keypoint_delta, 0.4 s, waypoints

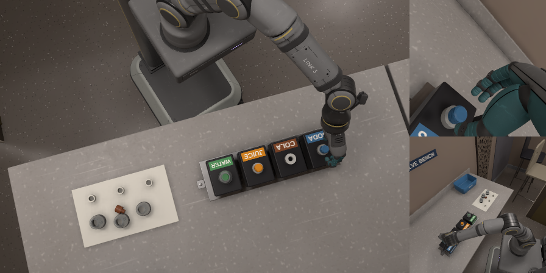R 334 982 103, 0 100 -1, 19 -1 -98, 42, tips 13 12 104, 18 66 105, 3 66 105. Base. Camera 1094, 0 99 14, 100 0 0

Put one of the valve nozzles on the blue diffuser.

R439450481499499511503499488t500494500i500506500m500506500 B500500500
